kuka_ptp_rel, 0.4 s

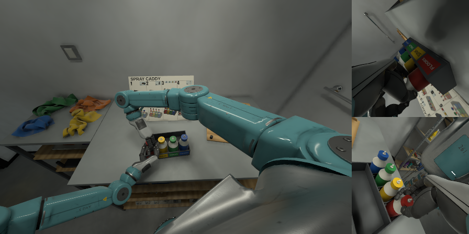R joints 80 8 -90 51 105 -108 -137, 452 -106 132, 0 0 -100, -100 -5 0, 29, tips 15 24 124, 24 69 125, 7 68 126. L joints 67 12 -123 86 -73 -45 56, 453 -108 99, 91 -41 -7, 41 91 -1, 16, tips 9 -26 123, 14 -70 125, 6 -45 63. Torso joints 376. Base. Head -32 45. Camera 113 -43 616, 60 -38 -70, -54 -84 0

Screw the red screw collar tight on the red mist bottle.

R: PTP_REL {A1 -2.97, A2 9.24, A3 5.89, A4 8.76, A5 4.72, A6 11.36, A7 25.62}
R: GRIP(11.5)
R: SET_thumb({thumb_x 0.3, thumb_y 4.8, thumb_z -0.9})
R: SET_index({index_x -0.1, index_y -2.1, index_z -0.7})
R: SET_middle({middle_x 0.1, middle_y -2.3, middle_z -1.4})
L: PTP_REL {A1 -0.03, A2 -0.02, A3 0.00, A4 0.01, A5 0.02, A6 -0.02, A7 -0.07}
L: GRIP(1.6)
